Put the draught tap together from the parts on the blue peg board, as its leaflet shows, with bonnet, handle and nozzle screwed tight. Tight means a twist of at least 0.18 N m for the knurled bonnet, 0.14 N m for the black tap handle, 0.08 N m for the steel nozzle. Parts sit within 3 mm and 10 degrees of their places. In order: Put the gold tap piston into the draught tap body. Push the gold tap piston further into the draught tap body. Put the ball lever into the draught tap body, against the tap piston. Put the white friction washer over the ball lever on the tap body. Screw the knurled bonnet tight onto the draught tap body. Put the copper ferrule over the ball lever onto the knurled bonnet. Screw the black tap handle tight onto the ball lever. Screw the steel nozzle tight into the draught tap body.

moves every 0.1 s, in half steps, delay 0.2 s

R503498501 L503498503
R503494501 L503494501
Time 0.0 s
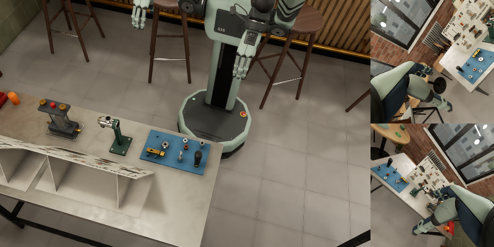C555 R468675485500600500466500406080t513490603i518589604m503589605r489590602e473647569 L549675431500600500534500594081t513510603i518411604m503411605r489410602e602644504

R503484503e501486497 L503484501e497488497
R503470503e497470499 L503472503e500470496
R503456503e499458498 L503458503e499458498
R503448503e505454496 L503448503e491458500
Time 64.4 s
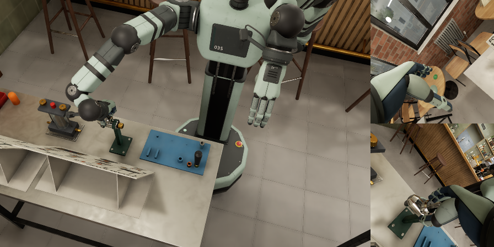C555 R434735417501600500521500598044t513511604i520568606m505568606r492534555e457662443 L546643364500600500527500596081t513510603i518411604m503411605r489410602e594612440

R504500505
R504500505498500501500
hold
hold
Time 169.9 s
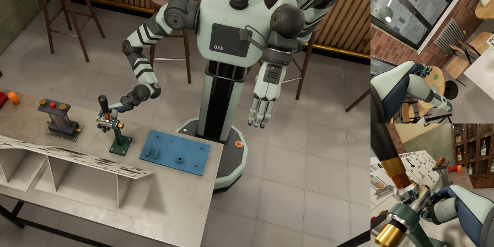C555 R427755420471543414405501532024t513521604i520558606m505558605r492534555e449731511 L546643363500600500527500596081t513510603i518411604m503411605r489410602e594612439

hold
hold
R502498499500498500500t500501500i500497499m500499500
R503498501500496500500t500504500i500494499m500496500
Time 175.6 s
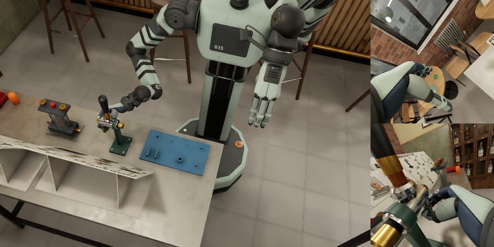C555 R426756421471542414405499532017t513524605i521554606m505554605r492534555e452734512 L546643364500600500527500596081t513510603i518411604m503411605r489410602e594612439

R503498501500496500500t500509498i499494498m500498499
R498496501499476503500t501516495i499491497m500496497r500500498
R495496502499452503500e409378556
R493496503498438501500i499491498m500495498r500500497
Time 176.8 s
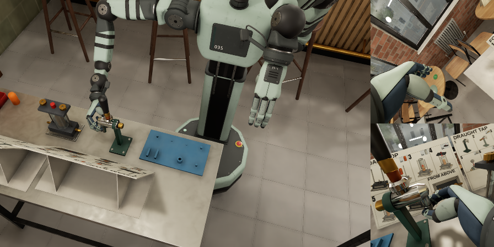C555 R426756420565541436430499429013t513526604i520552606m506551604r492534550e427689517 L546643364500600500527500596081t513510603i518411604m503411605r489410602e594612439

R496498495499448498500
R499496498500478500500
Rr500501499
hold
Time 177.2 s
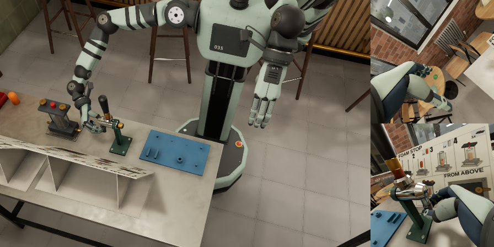C555 R425756420586541470468500405013t514526605i520552606m506551605r492535548e428697508 L546644363500600500527500596081t513510603i518411604m503411605r489410602e594612439

R499496503498500501500
hold
hold
R503498501500500500500
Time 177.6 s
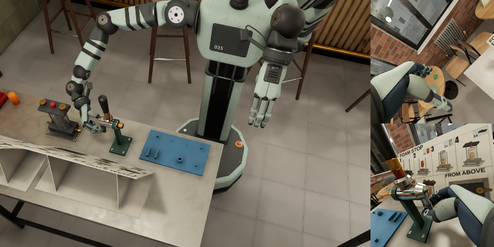C555 R425756420586541471468500405013t513526604i520552606m506551605r492536547e428697507 L546643364500600500527500596081t513510603i518411604m503411605r489410602e594612439

hold
hold
hold
R503498501500500500500
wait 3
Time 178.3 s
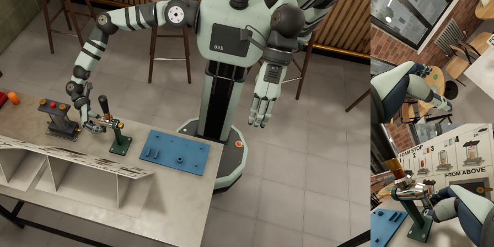C555 R425756420587541471468501405013t513526604i520552606m506551605r492536547e428697507 L546643364500600500527500596081t513510603i518411604m503411605r489410602e594612439

R501496502498502501500t500512496i499493498m499496498
R499496503497506503500t500504499i500498499m500499499
Rt500499500i500501500m500501500
R500496504498510501500
R501496506500528500500i500501500m500501500
R503496507500548500500t500500499m500501500
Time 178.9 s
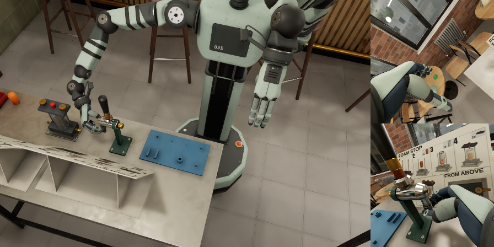C555 R425756420585542469466499406015t513525605i520553606m506552605r492536547e428696508 L546643364500600500527500596081t513510603i518411604m503411605r489410602e594612439

R508496508498568501500t500498500i500503500m500503500
R512494508498580501500t500496499i499505499m500505500r500499503
R514494507500588500500i499504499m500504500r500499504
R513498505498590501500t500499500i500502500r500499505
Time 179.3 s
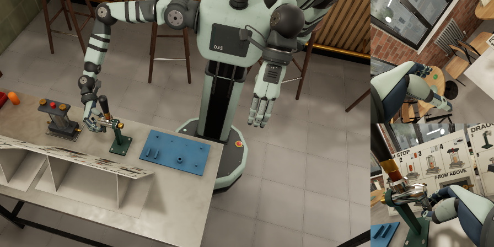C555 R425755420570542443437499422019t513522604i520555606m506554605r492536547e427690515 L546643364500600500527500596081t513510603i518411604m503411605r489410602e594612439

R511500504498588501500r500499505
R511500504500584500500i500499500e523602488
R512500501500578500500e544642476
R512502503502560499500r500500501
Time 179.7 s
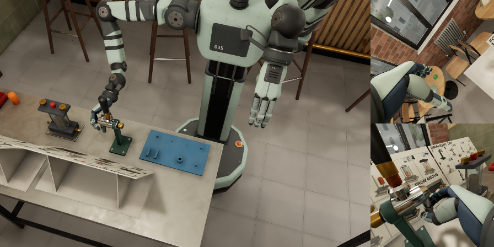C555 R426754420522541411403498476025t513520604i520559606m506558605r492534553e428692516 L546643363500600500526500596081t513510603i518411604m503411605r489410602e594612439

R511502500502538499500
R510500493498528501500e566602481
R510498493498526501500e603624500
R502500505501522502500e595598508
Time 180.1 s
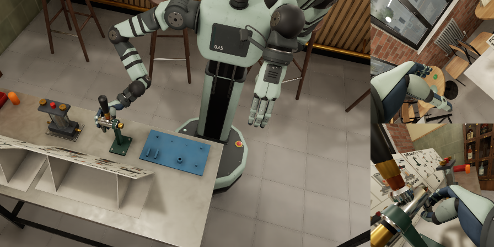C555 R426755421482542411402500519025t513520604i520558605m506558605r492534555e437716511 L546643364500600500527500596081t513510603i518411604m503411605r489410602e594612439

R499500507501512502500
hold
hold
hold
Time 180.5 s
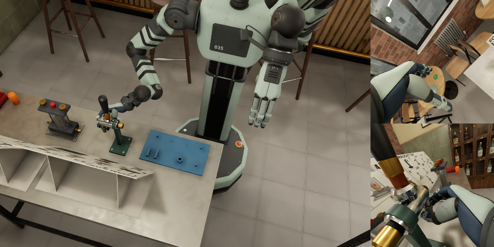C555 R426755421470542414406500533025t513520604i520558605m506558605r492534555e453735512 L546643364500600500526500596081t513510603i518411604m503411605r489410602e594612439

R503498501
Rt500502500i500498500m500498500
R503498503500498500500t500505500i500495500m500496500
R504498505500496500500m500496500
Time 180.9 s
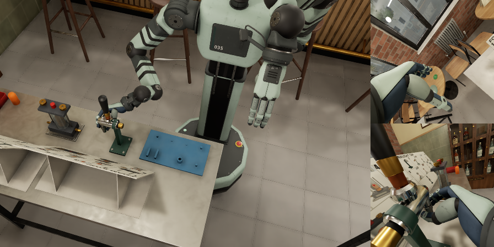C555 R426755421469542414406500534025t513520604i520558605m506558605r492534555e453735511 L546643363500600500527500596081t513510603i518411604m503411605r489410602e594612439

Rt499504500i500495500m500495500
Ri500499500m500498500
Rt500506498i499496499m499498499
R501498502501494502500t501513496i499493498m499496498r500500498
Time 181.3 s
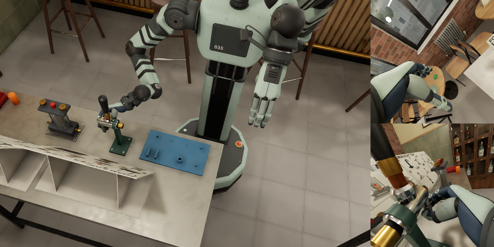C555 R426755421471542414405500532018t513524605i520554606m506554605r492534555e452734512 L546643364500600500527500596081t513510603i518411604m503411605r489410602e594612439

R496496502499472503500t501517494i499491497m499493497
R493494503499450503500m500493497r500500497e406370559
R491494504500438500500i499490497m500493497
R493496503499432498500t501516495r500500498
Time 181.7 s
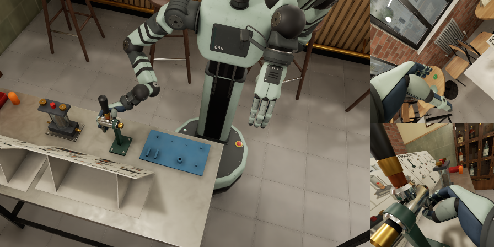C555 R426755421478541412403498524014t513526604i520553606m505553605r492534554e446728516 L546644363500600500527500596081t513510603i518411604m503411605r489410602e594612439

R496496500499428498500m500494498r500500498
R494496496502420499500m500495498r500500498
R492494497502414499500e480434474 Le497502499
R492496497500412500500i498491497r500500498
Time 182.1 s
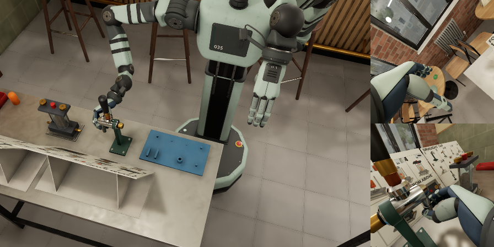C555 R426755421522541411403498476013t513526604i521553605m505551604r492534551e430696520 L545643364500600500527500596081t513510603i518411604m503411605r489410602e594612439

R493496494501412502500e498524470
R493496494501420502500e500538461
R495496494501428502500r500501499
R498496495500450500500
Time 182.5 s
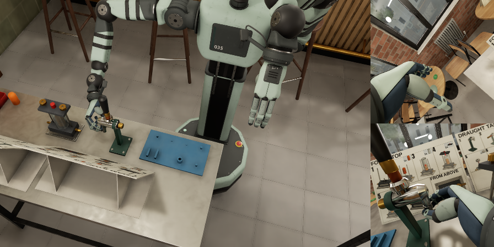C555 R426755420569541441436499424013t513526604i520553605m505552604r492534549e427690516 L546643363500600500526500596081t513510603i518411604m503411605r489410602e594612439

R499494498500476500500
R501494502498494501500
Rr500501499
hold
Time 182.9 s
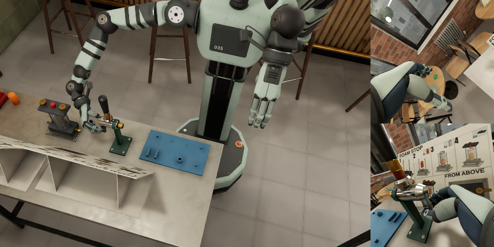C555 R425755420586541471468500405013t513526604i520553605m505552604r492535548e427696507 L546644363500600500527500596081t513510603i518411604m503411605r489410602e594612439

hold
R503496501498502501500t500508498i499495499m500497499
R503496501498504501500t500499500i500499500m500499500r500499501
R501496502498506501500i500501500m500501500
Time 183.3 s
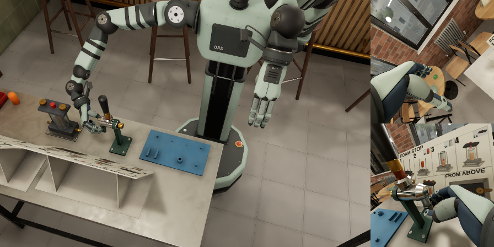C555 R425755420586541471468500405013t513527604i520553606m505552604r492536547e427696507 L546643363500600500527500596081t513510603i518411604m503411605r489410602e594612440

R503496501499510503500
R504498505499528503500t500500499i500501500m500501500
R507498506498548501500t500499500i500501500m500501500
R510496507498568501500t500498500i500503500m500503500
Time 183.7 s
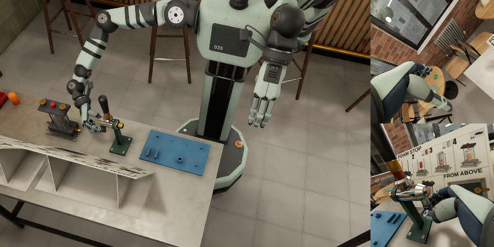C555 R425755420585542467464500407017t513524604i520555606m504553605r492535548e427695509 L546643364500600500527500596081t513510603i518411604m503411605r489410602e594612440

R512496508498580501500t500497500
R512496508499588498500
R511498506499590498500t500499500r500500502
R511498504498588501500r500499504
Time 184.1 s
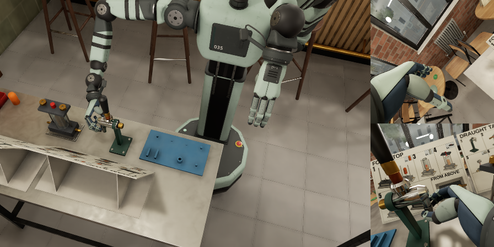C555 R426755420561542433426498432022t513522604i520557606m504556605r492535548e427687516 L546643364500600500527500596081t513510603i518411604m503411605r489410602e594612439

R512500503499582503500m501501500r500499505e521602484
R513500501501576502500r500499505e538634472
R510504502502558499500e544624467
R509502500502534499500e539588470
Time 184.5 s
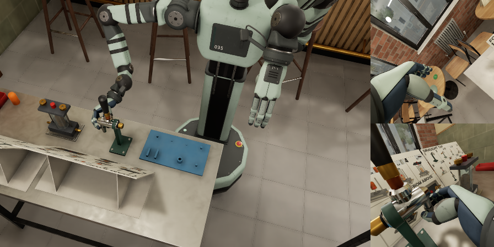C555 R426754420509540409401498490024t513521604i520558606m505557605r492534552e429697515 L546643363500600500526500596081t513510603i518411604m503411605r489410602e594612439

R507500497500522500500r500500501e535566476
R512498492498518501500e555580491
R509498496498518501500e581598510
R502500504501520502500m500499500e593596513
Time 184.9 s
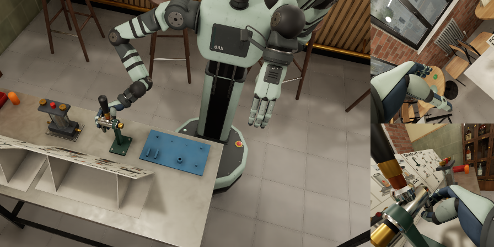C555 R426755420481542411402500521024t513521604i520558606m505558605r492533555e437717510 L546643363500600500527500596081t513510603i518411604m503411605r489410602e594612439

R501500506501516502500e568562505
R502498504
hold
hold
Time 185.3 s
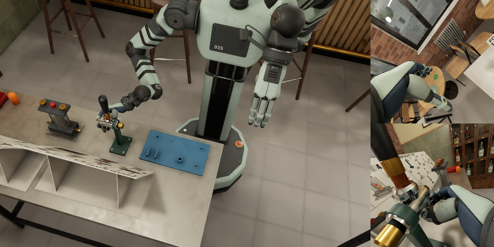C555 R427755420470542414406499533024t513521604i520558606m505558605r492533555e453735511 L546643364500600500526500596081t513510603i518411604m503411605r489410602e594612439

R501498502
hold
hold
R503498503
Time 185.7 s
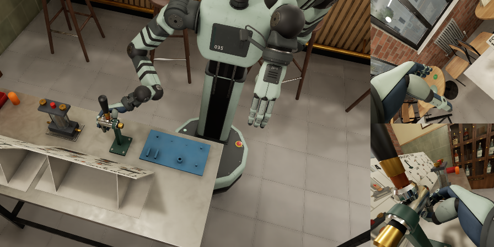C555 R426755420469541414406499534024t513521604i520558606m505558605r492533555e453735511 L546643364500600500527500596081t513510603i518411604m503411605r489410602e594612439

hold
hold
R501500502500498500500t500501500i500497499m500499500
R500500504500496500500t500504500i500493499m500496500
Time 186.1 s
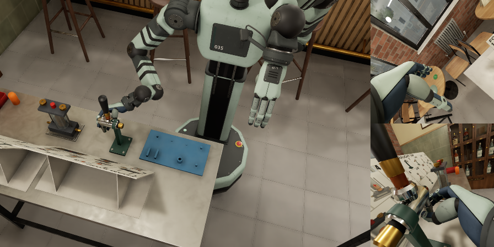C555 R427755421469541414406499534024t513521604i520558606m505558605r492533555e453735511 L546643364500600500527500596081t513510603i518411604m503411605r489410602e594612439

R500500504t500505500i500494500m500495500
Ri500495500m500495500
Rt500499500i499501500m500495500
R503498501500496500500m500495500
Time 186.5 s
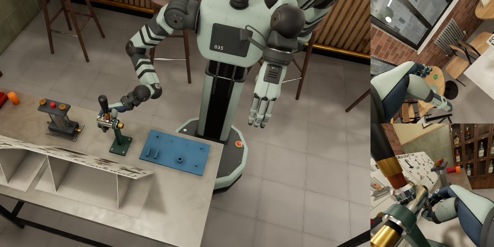C555 R426755421471541414405499532018t513523605i521554606m505555605r492533555e452734513 L546643364500600500527500596081t513510603i518411604m503411605r489410602e594612439

R498496501501474502500t500507499i499495499m500498499
R495494502499452503500t501513496i499492498m500496497r500500498e407376557
R493494503498438501500t501512497
R495496502499432498500t501513496i499494498m500495498r500500497
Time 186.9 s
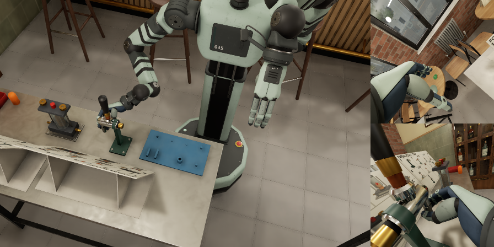C555 R426755421477542412403499525017t513523605i520554606m505552606r492533555e447728516 L546644363500600500527500596081t513510603i518411604m503411605r489410602e594612439

R496496500501428497500t501515496i499493498
R495496498502420499500t501516495i499492498m499494498r500500498
R492496497500412500500t501517495i499491497m499493497r500500498e481436473
R491496495500410500500i499490497r500500498
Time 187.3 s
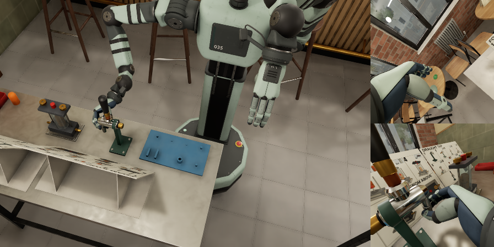C555 R426755421521541411403499477014t513525604i520552605m506551605r492534552e430696520 L546643364500600500527500596081t513510603i518411604m503411605r489410602e594612439

R491496495501406502500r500500498
R493498494500416500500m500494498r500500498e501542462
R496498495500430500500e501544443
R498494496500452500500
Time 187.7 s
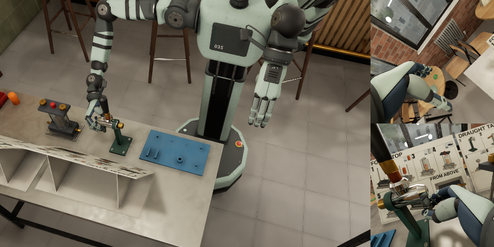C555 R425755420570542443437499422013t513526604i521552606m505551605r492534550e427690516 L546643364500600500526500596081t513510603i518411604m503411605r489410602e594612439

Ri497489496m500494497r500501499
hold
hold
R503498503500500500500
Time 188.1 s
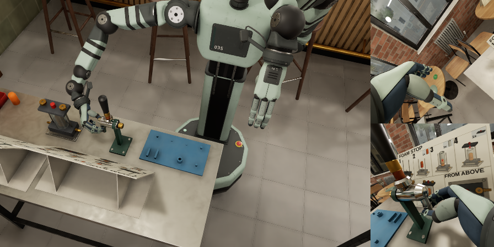C555 R425755420586541470468500405013t513526604i521552606m505551605r492534548e427696507 L546644363500600500527500596081t513510603i518411604m503411605r489410602e594612439

Rt501515495r500501499
hold
hold
hold
